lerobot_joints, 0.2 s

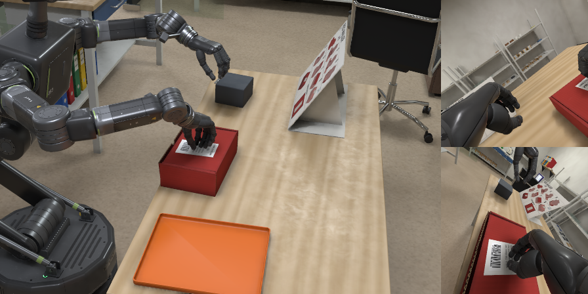R joints 108 44 -88 74 118 -62 -39, 631 -186 100, 5 9 -100, 44 89 10, 4, tips 15 37 125, 21 56 125, 4 56 125, -13 57 122, -27 59 109. L joints 100 37 -67 104 46 -69 56, 636 80 203, 40 -19 -90, -88 20 -43, 14, tips 15 -32 125, 21 -61 126, 4 -61 125, -12 -62 121, -27 -64 109. Torso joints 157. Base. Camera 954 -1633 1017, -14 84 -53, 98 19 4
{"right_j1.pos": 107.5, "right_j2.pos": 43.8, "right_j3.pos": -88.1, "right_j4.pos": 73.6, "right_j5.pos": 117.5, "right_j6.pos": -61.8, "right_j7.pos": -39.1, "right_grip.pos": 4, "right_thumb_x.pos": 15.1, "right_thumb_y.pos": 37.5, "right_thumb_z.pos": 124.5, "right_index_x.pos": 21.1, "right_index_y.pos": 56.4, "right_index_z.pos": 125.3, "right_middle_x.pos": 4.3, "right_middle_y.pos": 56.4, "right_middle_z.pos": 125.4, "right_ring_x.pos": -12.6, "right_ring_y.pos": 56.9, "right_ring_z.pos": 121.8, "right_little_x.pos": -27.5, "right_little_y.pos": 58.7, "right_little_z.pos": 109.4, "left_j1.pos": 99.6, "left_j2.pos": 36.5, "left_j3.pos": -67.0, "left_j4.pos": 104.0, "left_j5.pos": 46.3, "left_j6.pos": -68.8, "left_j7.pos": 55.7, "left_grip.pos": 14, "left_thumb_x.pos": 15.2, "left_thumb_y.pos": -32.4, "left_thumb_z.pos": 124.8, "left_index_x.pos": 21.1, "left_index_y.pos": -61.1, "left_index_z.pos": 125.7, "left_middle_x.pos": 4.3, "left_middle_y.pos": -60.9, "left_middle_z.pos": 125.5, "left_ring_x.pos": -12.5, "left_ring_y.pos": -62.0, "left_ring_z.pos": 121.4, "left_little_x.pos": -27.3, "left_little_y.pos": -63.7, "left_little_z.pos": 109.5, "t1.pos": 156.6, "forward.pos": 0.0, "left.pos": 0.0, "turn_left.pos": 0.0}

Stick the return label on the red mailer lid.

{"right_j1.pos": 108.3, "right_j2.pos": 46.0, "right_j3.pos": -88.8, "right_j4.pos": 79.5, "right_j5.pos": 115.6, "right_j6.pos": -62.3, "right_j7.pos": -35.6, "right_grip.pos": 5, "right_thumb_x.pos": 15.4, "right_thumb_y.pos": 37.7, "right_thumb_z.pos": 124.5, "right_index_x.pos": 21.1, "right_index_y.pos": 56.5, "right_index_z.pos": 125.3, "right_middle_x.pos": 4.3, "right_middle_y.pos": 56.4, "right_middle_z.pos": 125.4, "right_ring_x.pos": -12.6, "right_ring_y.pos": 56.4, "right_ring_z.pos": 121.8, "right_little_x.pos": -27.0, "right_little_y.pos": 59.0, "right_little_z.pos": 109.4, "left_j1.pos": 99.6, "left_j2.pos": 36.4, "left_j3.pos": -67.0, "left_j4.pos": 104.1, "left_j5.pos": 46.1, "left_j6.pos": -69.0, "left_j7.pos": 55.9, "left_grip.pos": 14, "left_thumb_x.pos": 15.3, "left_thumb_y.pos": -32.5, "left_thumb_z.pos": 124.8, "left_index_x.pos": 21.1, "left_index_y.pos": -61.0, "left_index_z.pos": 125.7, "left_middle_x.pos": 4.3, "left_middle_y.pos": -60.9, "left_middle_z.pos": 125.5, "left_ring_x.pos": -12.6, "left_ring_y.pos": -61.4, "left_ring_z.pos": 121.5, "left_little_x.pos": -28.1, "left_little_y.pos": -63.2, "left_little_z.pos": 109.4, "t1.pos": 156.7, "forward.pos": 0.0, "left.pos": 0.0, "turn_left.pos": 0.0}
